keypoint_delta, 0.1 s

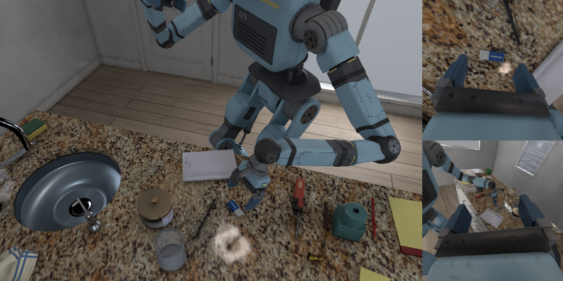R -139 351 1053, 60 7 -80, -72 -38 -58, 94. L 99 759 545, -38 90 -23, -51 0 86, 90. Camera 834, 0 69 72, 100 0 0

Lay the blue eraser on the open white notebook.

R500500500 L493518496499500500501500501
